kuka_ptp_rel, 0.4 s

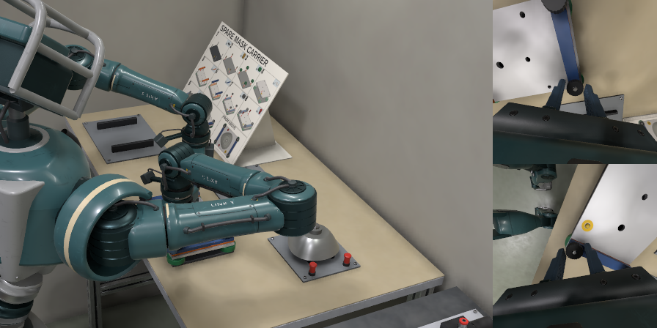R joints 95 39 -98 131 -91 84 -15, 314 -113 56, 1 -1 -100, 96 28 1, 36. L joints 102 11 -110 77 -75 77 15, 506 24 59, 0 2 -100, 74 68 1, 36. Torso joints 352. Base. Camera -585 -1004 1002, 68 54 -50, 65 -76 6

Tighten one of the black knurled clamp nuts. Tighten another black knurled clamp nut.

R: PTP_REL {A1 0.86, A2 -0.26, A3 -1.15, A4 -0.36, A5 0.16, A6 -1.14, A7 -50.87}
L: PTP_REL {A1 2.61, A2 -0.85, A3 -4.13, A4 0.16, A5 3.84, A6 -3.01, A7 48.95}
SET_torso({t1 0.8})
